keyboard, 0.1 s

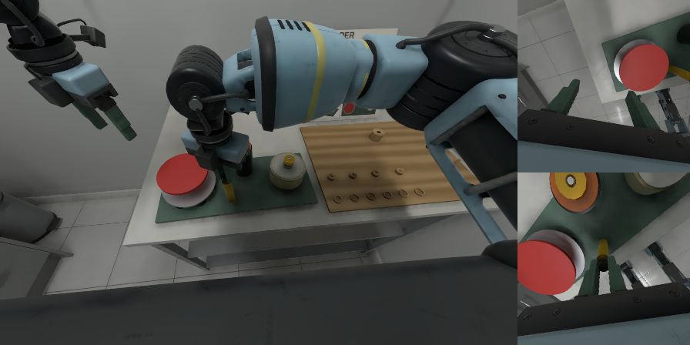R -76 324 225, 0 100 0, 93 0 -36, 15. L -304 239 286, 0 100 0, 92 0 -40, 76. Base. Head -5 54. Camera 462, 0 81 58, 100 0 0

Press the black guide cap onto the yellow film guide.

R> x15
